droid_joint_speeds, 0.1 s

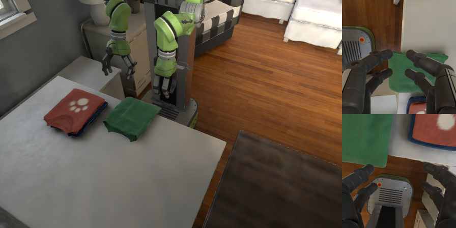R joints -41 -36 57 88 130 116 -102, 379 -2 878, 31 1 -95, 19 -98 5, 80, tips 19 -48 147, 18 48 147, -18 48 147, -18 -47 147. L joints 8 -35 53 96 131 135 -56, 393 235 889, 14 1 -99, 99 3 14, 20, tips 19 18 146, 18 -18 147, -18 -19 147, -18 18 146. Torso joints 747. Base. Camera 941 541 1490, -57 -29 -76, -45 89 0

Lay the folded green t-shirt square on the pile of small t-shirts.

[-0.10, -0.02, -0.03, 0.03, -0.05, -0.08, 0.04, 0.37, 0.000, 0.000, 0.000, 0.000, 0.000, 0.000, 0.000, 0.000, 0.000, 0.000, 0.000, 0.000, 0.00, 0.01, 0.00, -0.01, 0.00, 0.00, 0.00, 0.84, 0.000, 0.000, 0.000, 0.000, 0.000, 0.000, 0.000, 0.000, 0.000, 0.000, 0.000, 0.000, 0.000, 0.000, 0.000, 0.00]
